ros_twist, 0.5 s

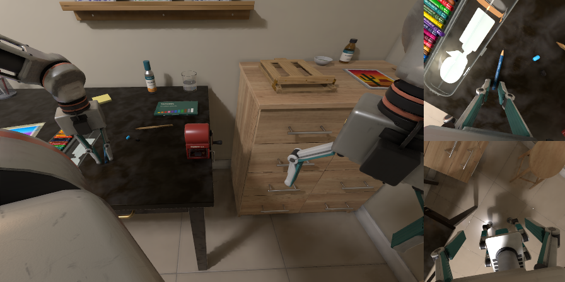R 495 13 171, 0 0 -100, 0 -100 0, 144. L 312 601 23, 0 0 -100, 94 -34 0, 22. Camera 246 58 448, 56 51 -65, 68 -73 0

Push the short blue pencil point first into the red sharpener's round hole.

right_twist: {linear: {x: 0.000, y: 0.000, z: 0.000}, angular: {x: 0.00, y: 0.00, z: 0.00}}
right_gripper: {position: 0.144}
left_twist: {linear: {x: -0.001, y: 0.001, z: -0.006}, angular: {x: 0.00, y: 0.00, z: 0.00}}
left_gripper: {position: 0.012}
